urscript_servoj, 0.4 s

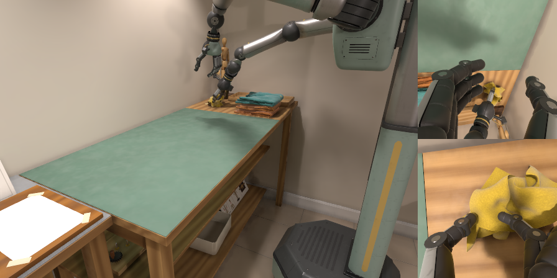R joints 85 14 -119 46 -39 -1 -144, 811 -183 862, 50 4 -87, 7 -100 0, 31, tips 0 -25 145, 23 103 129, 0 24 146, -23 101 131. L joints 109 17 -110 76 -69 12 -22, 677 83 1062, 23 -9 -97, 97 15 22, 65, tips 0 70 145, 23 -13 146, 0 -13 147, -23 -13 146. Torso joints 775. Base. Camera -54 1116 1207, 54 -76 -36, -82 -58 -1
servoj([1.4804, 0.2487, -2.0753, 0.8042, -0.6774, -0.0172, -2.5086]) # right
rq_move(191) # right
set_thumb([0.000, -0.025, 0.145]) # right
set_index([0.023, 0.103, 0.129]) # right
set_middle([0.000, 0.024, 0.146]) # right
set_ring([-0.023, 0.101, 0.131]) # right
servoj([1.9023, 0.3021, -1.9142, 1.3178, -1.2028, 0.2112, -0.3830]) # left
rq_move(123) # left
set_thumb([0.000, 0.070, 0.145]) # left
set_index([0.023, -0.013, 0.146]) # left
set_middle([0.000, -0.013, 0.147]) # left
set_ring([-0.023, -0.013, 0.146]) # left
set_torso([0.775])
set_base([0.000, 0.000, 0.0000])

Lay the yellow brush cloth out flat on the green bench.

servoj([1.4753, 0.2464, -2.0768, 0.8002, -0.6737, -0.0185, -2.5092]) # right
rq_move(205) # right
set_thumb([0.000, -0.020, 0.145]) # right
set_middle([0.000, 0.020, 0.146]) # right
set_ring([-0.023, 0.103, 0.129]) # right
set_index([0.023, -0.012, 0.146]) # left
set_base([0.000, 0.000, 0.0001])
